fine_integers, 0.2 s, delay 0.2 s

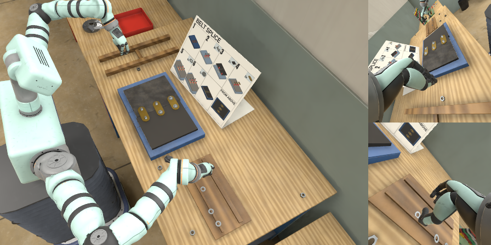R 527 -386 929, 0 0 -100, 100 5 0, 19, tips 14 17 90, 14 62 92, 6 36 62. L 470 270 1004, -1 1 -100, -42 91 1, 0, tips 11 -40 102, 18 -37 104, 3 -41 105. Base. Camera 290 -717 1887, 25 50 -83, 90 -44 0
52735,-38620,92885,-21699,-22704,-12,1946,1367,1705,9019,1373,6190,9151,571,3631,6219,47032,26988,100405,6747,-30588,-149,0,1060,-3953,10237,1776,-3701,10368,305,-4111,10499,0,0,0

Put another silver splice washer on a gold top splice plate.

51308,-47004,92401,-22027,-22390,47,1962,1336,1707,9062,1370,6195,9146,572,3632,6180,47023,26995,100408,6747,-30585,-143,0,1444,-4698,9937,1703,-3329,10185,363,-3721,10297,-10,19,3
